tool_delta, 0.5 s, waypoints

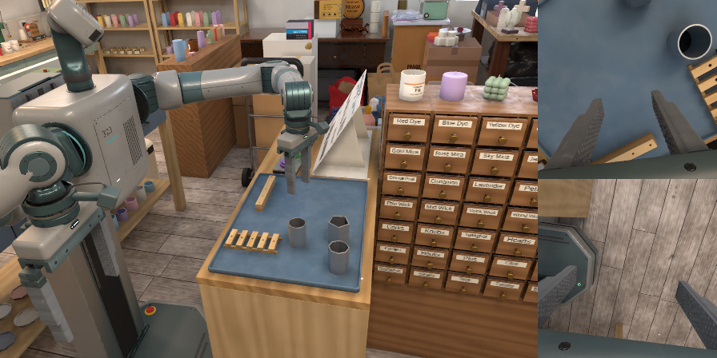R -318 477 465, 0 100 0, -18 0 -98, 128. L 52 589 981, 0 100 1, -60 0 -80, 62. Camera 715, -3 50 86, 100 6 0

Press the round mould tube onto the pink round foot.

R500500500500500500500 L561603511499500476500
